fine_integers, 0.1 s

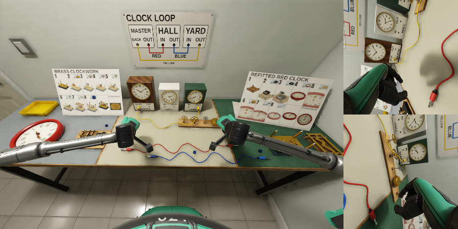R 465 -286 914, 21 -56 -80, 94 34 0, 12, tips 15 28 124, 15 66 126, 7 44 74, -10 41 66, -21 39 60. L 449 220 913, 17 57 -81, -96 29 0, 12, tips 15 -27 124, 15 -66 125, 6 -43 74, -10 -41 66, -22 -39 60. Base. Head 0 42. Camera 104 0 1389, 71 0 -71, 0 -100 0
46465,-28581,91356,14709,21053,-4907,1198,1517,2799,12429,1544,6642,12567,651,4352,7396,-980,4066,6563,-2103,3900,5953,44874,22044,91326,-15469,20721,5025,1223,1494,-2748,12433,1508,-6607,12545,627,-4336,7411,-1024,-4070,6566,-2177,-3909,6008,0,0,0,2,7370

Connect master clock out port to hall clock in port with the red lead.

43936,-29924,89623,16348,20052,-5457,1229,1512,2810,12428,1506,6707,12538,646,4403,7466,-984,4074,6567,-2076,3892,5951,42025,21985,89601,-17138,19616,5752,1228,1455,-2706,12415,1487,-6609,12537,617,-4357,7390,-1026,-4071,6580,-2153,-3910,6009,5,-1,-1,0,7367
